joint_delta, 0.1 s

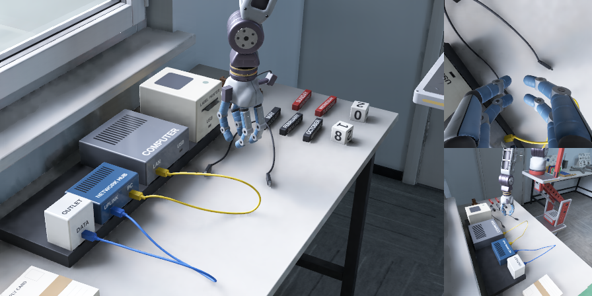R joints -31 55 107 1 18 -126, 655 273 834, 0 0 -100, -92 40 0, 19, tips 19 -18 146, 18 17 146, -18 18 146, -18 -17 146. Torso joints 537. Base. Camera 9 1567 1661, 41 -76 -51, -87 -48 2

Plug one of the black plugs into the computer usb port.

R504498480500523575501t500500500i500501500m500501500r500499500 B500500500
